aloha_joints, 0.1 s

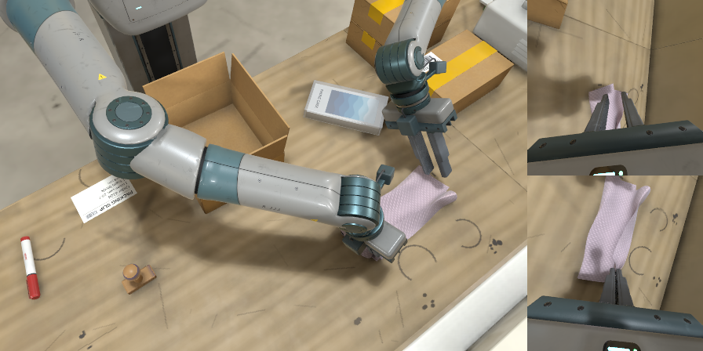R joints 88 3 -103 51 103 -59 -58, 793 73 27, 16 32 -94, 96 18 22, 3. L joints 72 45 -79 107 -140 81 166, 738 284 61, 61 14 -78, 76 18 63, 30. Torso joints 664. Camera 885 -258 809, -40 27 -88, 57 82 -1
[1.250, 0.789, -1.372, 1.861, -2.450, 1.413, 2.891, 0.23, 1.535, 0.053, -1.800, 0.885, 1.806, -1.022, -1.013, 0.02, 0.664]

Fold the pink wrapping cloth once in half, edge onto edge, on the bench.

[1.307, 0.775, -1.339, 1.793, -2.258, 1.463, 2.797, 0.24, 1.534, 0.050, -1.801, 0.880, 1.806, -1.025, -1.015, 0.01, 0.664]
